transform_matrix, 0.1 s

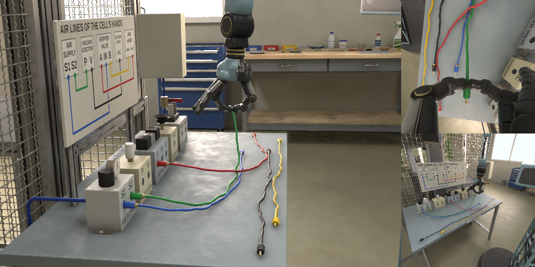R 552 -226 157, 7 1 -100, 100 -4 7, 0, tips 0 -14 158, 30 113 166, 0 9 160, -30 116 164. Base. Camera 873 1393 493, -13 -96 -24, -99 14 -2
matrix: 0.039 0.996 0.075 0.552 0.999 -0.039 0.005 -0.226 0.008 0.075 -0.997 0.157; gripper: 0.000; thumb: 0.000 -0.014 0.158; index: 0.030 0.113 0.166; middle: 0.000 0.009 0.160; ring: -0.030 0.116 0.164
base: 0.000 0.000 0.000

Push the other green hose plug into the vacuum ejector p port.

matrix: -0.077 0.993 0.088 0.558 0.997 0.076 0.024 -0.178 0.017 0.089 -0.996 0.205; thumb: 0.000 -0.006 0.153; index: 0.030 0.112 0.168; middle: 0.000 -0.004 0.153; ring: -0.030 0.118 0.163
